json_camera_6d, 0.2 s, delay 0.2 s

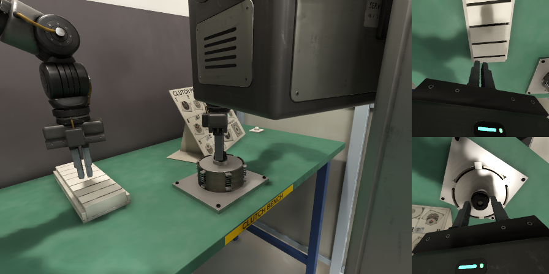R 39 44 629, 4 96 29, -12 29 -95, 45. L -282 82 514, 4 96 29, 90 -16 40, 6. Base. Camera 328, -4 -96 -29
{"right": {"position": [0.039, 0.044, 0.629], "rotation": [0.992, 0.000, -0.127, -0.122, 0.292, -0.949], "gripper": 0.045}, "left": {"position": [-0.282, 0.082, 0.514], "rotation": [-0.433, -0.248, 0.867, 0.901, -0.159, 0.405], "gripper": 0.006}, "base": [0.000, 0.000, 0.000]}

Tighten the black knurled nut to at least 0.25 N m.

{"right": {"position": [0.041, 0.043, 0.629], "rotation": [0.998, -0.054, 0.034, 0.048, 0.288, -0.956], "gripper": 0.043}, "left": {"position": [-0.282, 0.082, 0.514], "rotation": [-0.433, -0.248, 0.867, 0.901, -0.159, 0.405], "gripper": 0.008}, "base": [0.000, 0.000, 0.000]}
